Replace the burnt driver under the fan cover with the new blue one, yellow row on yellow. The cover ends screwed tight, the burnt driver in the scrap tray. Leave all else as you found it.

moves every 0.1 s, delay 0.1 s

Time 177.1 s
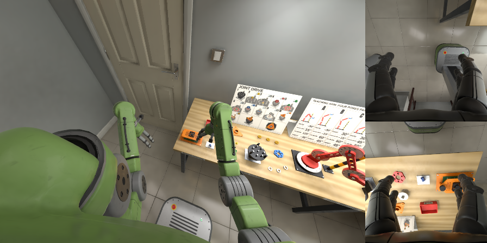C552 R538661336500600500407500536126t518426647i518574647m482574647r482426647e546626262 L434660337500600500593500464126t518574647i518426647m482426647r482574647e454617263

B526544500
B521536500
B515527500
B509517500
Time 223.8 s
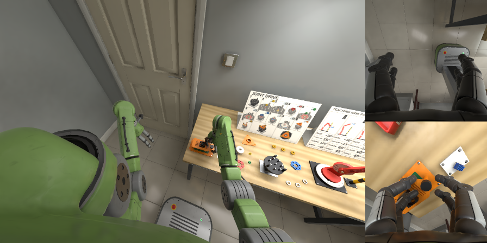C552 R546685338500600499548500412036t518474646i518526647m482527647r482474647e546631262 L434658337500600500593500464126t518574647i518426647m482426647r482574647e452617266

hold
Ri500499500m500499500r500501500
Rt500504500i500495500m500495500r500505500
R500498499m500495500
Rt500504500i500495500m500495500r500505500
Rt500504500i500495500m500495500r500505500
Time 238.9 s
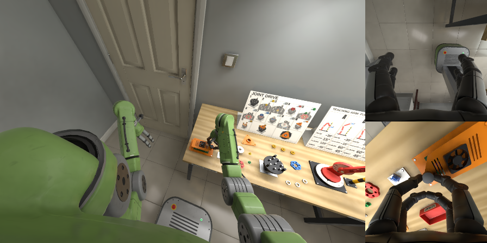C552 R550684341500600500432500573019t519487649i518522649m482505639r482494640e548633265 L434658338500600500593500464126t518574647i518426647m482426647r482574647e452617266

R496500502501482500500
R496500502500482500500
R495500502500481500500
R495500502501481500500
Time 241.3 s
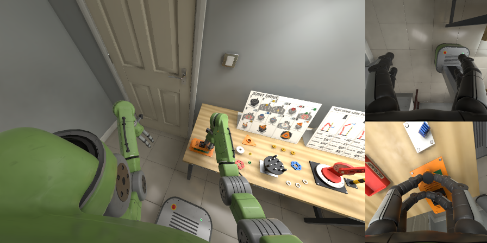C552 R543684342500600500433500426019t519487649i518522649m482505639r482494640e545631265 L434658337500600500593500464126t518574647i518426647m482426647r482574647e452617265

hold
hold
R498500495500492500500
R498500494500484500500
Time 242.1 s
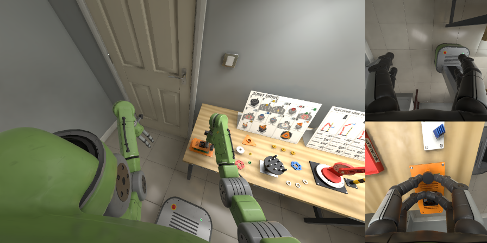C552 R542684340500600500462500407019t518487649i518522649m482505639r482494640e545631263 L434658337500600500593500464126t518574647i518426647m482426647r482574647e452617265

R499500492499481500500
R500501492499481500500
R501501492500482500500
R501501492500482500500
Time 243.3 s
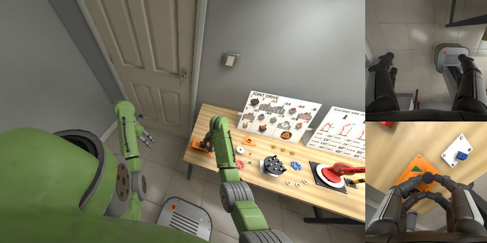C552 R542684337499600500544500410019t518487649i518522649m482505639r482494640e545631260 L434658337500600500593500464126t518574647i518426647m482426647r482574647e452617265

R505501493500482500500
R506501494500482500500
R506502494500482499500
R506502494500482499500
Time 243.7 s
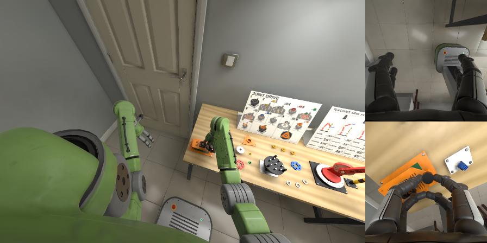C552 R542684335499600500567501426019t518487649i518522649m482505639r482494640e546631259 L434658337500600500593500464126t518574647i518426647m482426647r482574647e452617265

R506501494499482499500
R507502495499482500500
R507502495500482500500
R507501495500482499500e501503498
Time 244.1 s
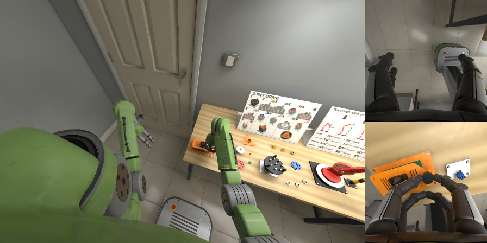C552 R543684335499600500585501447019t519487649i518522649m482505639r482494640e546630258 L434658337500600500593500464126t518574647i518426647m482426647r482574647e453617266

R507501496500482499500
R507501497500482500500
R507501497500482500500
R508501498500482499500
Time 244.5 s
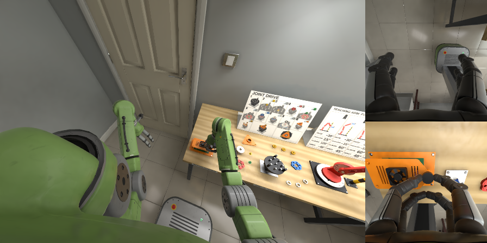C552 R544684334499600500596501472019t519487649i518522649m482505639r482494640e547630257 L434658338500600500593500464126t518574647i518426647m482426647r482574647e452616266

R508501498500482499500
R508501498500482499500
R508501499500482500500
R508501499500482500500
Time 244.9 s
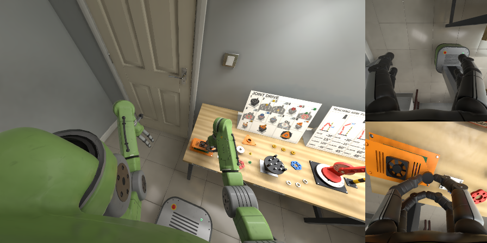C552 R546684334499600500600501500019t519487649i518522649m482505639r482494640e547630257 L434658338500600500593500464126t518574647i518426647m482426647r482574647e453616266

R507501499500482499500
R507501500500482499500
R507501500500482499500
R507501501500483499500
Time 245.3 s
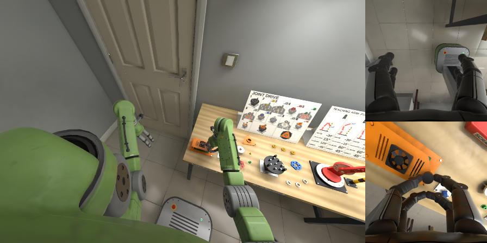C552 R547684334499600500596501527019t519487649i518522649m482505639r482494640e547629257 L434658338500600500593500464126t518574647i518426647m482426647r482574647e452616266

R506501501500489499500
hold
hold
R504500501
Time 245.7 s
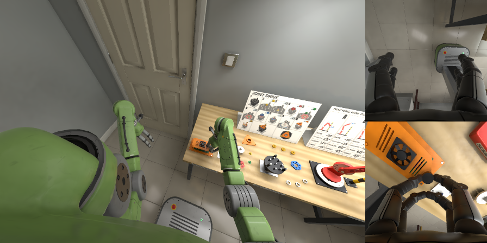C552 R548684334500600500592500540019t519487649i518522649m482505639r482494640e547628258 L434658338500600500593500464126t518574647i518426647m482426647r482574647e452617267

R504499501500501500500
hold
R505499501
hold
hold
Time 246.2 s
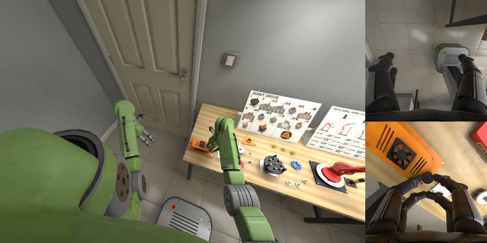C552 R548684334499600500592501540019t519487649i518522649m482505639r482494640e548628258 L434658338500600500593500464126t518574647i518426647m482426647r482574647e452616266

R504500501
R504502501
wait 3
Rt500502498i500502500
Rt500487498i500504500
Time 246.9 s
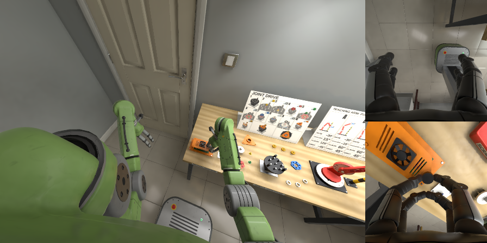C552 R548684334499600500592501540019t519487649i518522649m482505639r482494640e548628258 L434658338500600500593500464126t518574647i518426647m482426647r482574647e452617267

Rt500490496i500505500
Rt500490495i500503500
Rt500489498i500501499
R499499498t500495501i500500498
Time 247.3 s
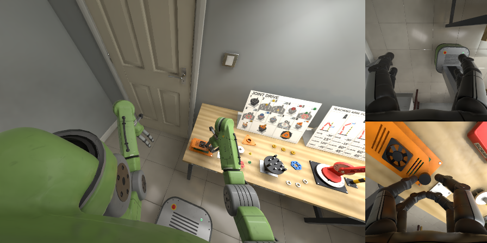C552 R548684334499600500592501539035t518474645i518526649m482505639r482494640e547628257 L434658338500600500593500464126t518574647i518426647m482426647r482574647e451616266

Rt500500502
Rt500504502
Rt500503501i500501499
Rt500502500
hold
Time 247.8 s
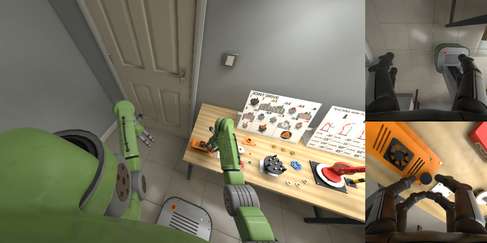C552 R548684334500600500592500539037t519473647i518526647m482505639r482494640e547628257 L434658338500600500593500464126t518574647i518426647m482426647r482574647e452616266

hold
R498499498500516500500
R495499498500532500500
R494499499500538500500
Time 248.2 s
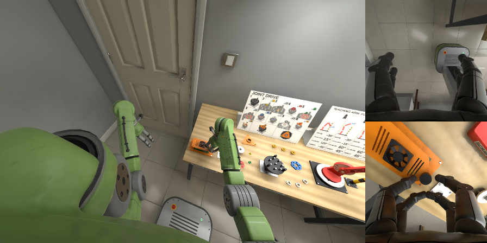C552 R547684334500600500595501531036t519474647i518526647m482505639r482494640e547628257 L434658338500600500593500464126t518574647i518426647m482426647r482574647e452616266

R494499500500538500500
R494499500500539500500
R495501500500539500500
R496500501500539500500
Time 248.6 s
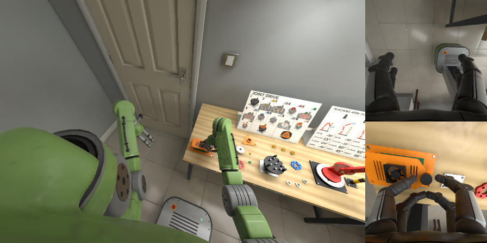C552 R545684334500600500597500474036t519474647i518526647m482505639r482494640e546630258 L434658338500600500593500464126t518574647i518426647m482426647r482574647e452616266

R496499502500538500500
R496499503500538500500
R496499504500539500500
R497500504500539500500
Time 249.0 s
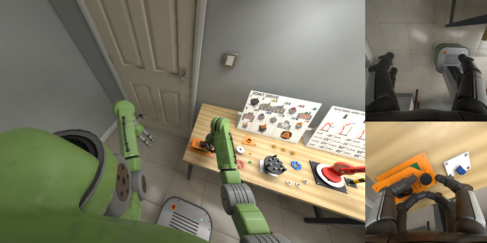C552 R543684336500600500567500426036t519474647i518526647m482505639r482494640e545631259 L434658338500600500593500464126t518574647i518426647m482426647r482574647e452616266

R498500504500538500500
R499500504500538500500
R499499505500539500500
R500499504500539500500
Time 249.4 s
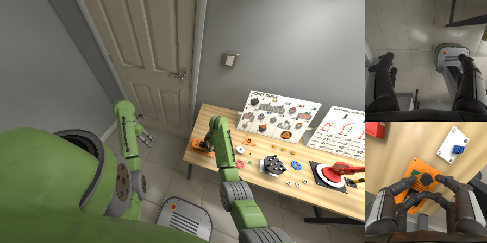C552 R542685338500600500515500401036t519474647i518526647m482505639r482494640e545631261 L434658338500600500593500464126t518574647i518426647m482426647r482574647e452616266

R502499504500538500500
R503499504500538500500
R503498505500539500500
R504498505500539500500
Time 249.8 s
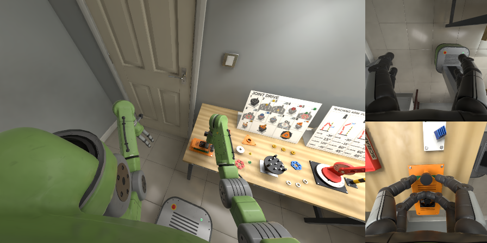C552 R542685340500600500459499409036t519474647i518526647m482505639r482494640e545631264 L434658337500600500593500464126t518574647i518426647m482426647r482574647e452616266

R506499504500538500500
R506499503500538500500
R506500501500539500500
R506499501500539500500
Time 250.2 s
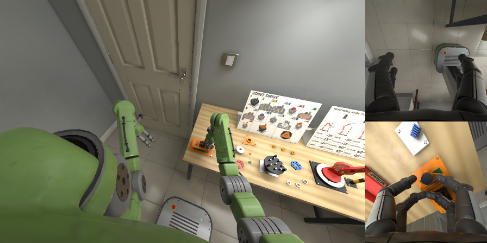C552 R544684342499600500415499447036t519474647i518526647m482505639r482494640e546631266 L434658337500600500593500464126t518574647i518426647m482426647r482574647e452616266

R507499500500538500500
R507500499500538500500
R506499498500538500500
R505499497500539500500
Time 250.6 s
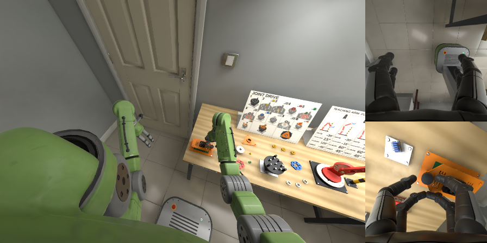C552 R547684343499600500400499502036t519474647i518526647m482505639r482494640e547632266 L434658337500600500593500464126t518574647i518426647m482426647r482574647e452616266

R505500497500539500500
R505500497500538500500
R505500496500538500500
R504499495500539500500
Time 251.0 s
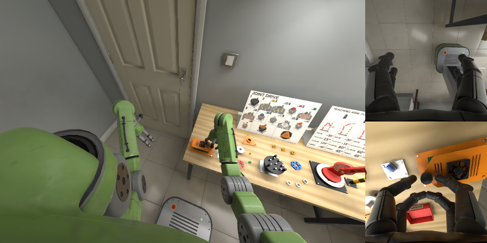C552 R549684342499600500417500556036t519474647i518526647m482505639r482494640e547633266 L434658337500600500593500464126t518574647i518426647m482426647r482574647e452616266

R503500494500539500500
R504500493500538500500
R504499493500538500500
R502498493500538500500
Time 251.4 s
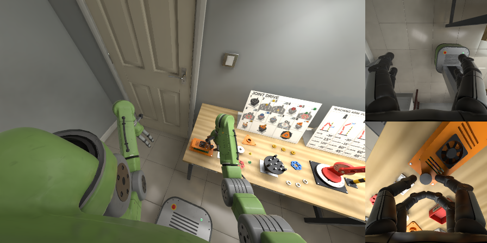C552 R550685340500600500462500592036t519474647i518526647m482505639r482494640e548634264 L434658337500600500593500464126t518574647i518426647m482426647r482574647e452616266

R501499493500539500500
R500500493500539500500
R499500493500538500500
R498500493500538500500
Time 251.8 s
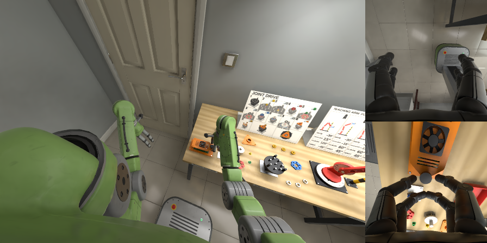C552 R551684338500600500519500598036t519474647i518526647m482505639r482494640e548636262 L434658337500600500593500464126t518574647i518426647m482426647r482574647e452616266

R498500493500536500500
R499500495500522500500
R500499498500508500500
hold
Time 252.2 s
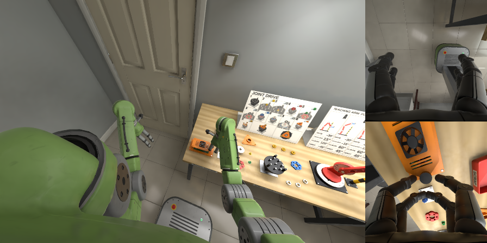C552 R550685335500600500562500579036t519474647i518526647m482505639r482494640e548637259 L434658338500600500593500464126t518574647i518426647m482426647r482574647e452616266

hold
R499498500
R499496500
hold
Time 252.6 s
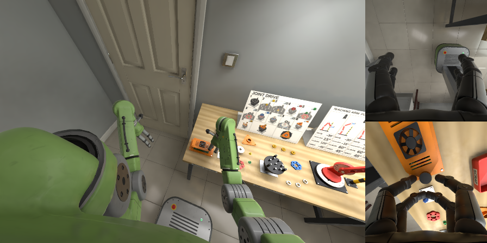C552 R550684335500600500563500578036t519474647i518526647m482505639r482494640e548637260 L434658337500600500593500464126t518574647i518426647m482426647r482574647e452616266

hold
hold
Rt500517500i500491501
Rt500518499i500489500
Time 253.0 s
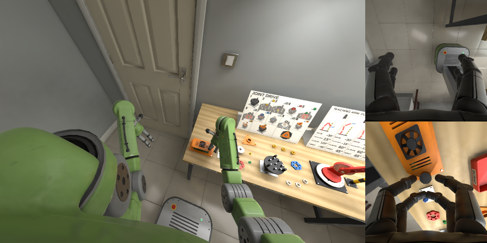C552 R550684336500600500563500578035t519474647i518526647m482505639r482494640e548637260 L434658338500600500593500464126t518574647i518426647m482426647r482574647e452616266

Rt500518498i500489499
R501499499t500522494i500487498
R501500500500500500500t500523493i500486497
R502500501i500484496
